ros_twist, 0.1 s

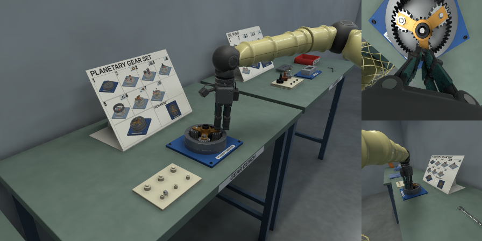R 696 -161 82, 0 -1 -100, 54 -84 0, 12. Base. Camera 292 634 530, 53 -72 -44, -81 -59 0

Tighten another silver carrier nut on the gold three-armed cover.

twist: {linear: {x: -0.009, y: 0.034, z: -0.001}, angular: {x: -0.01, y: 0.03, z: -1.88}}
gripper: {position: 0.000}
cmd_vel: {linear: {x: 0.000, y: 0.000}, angular: {z: 0.00}}
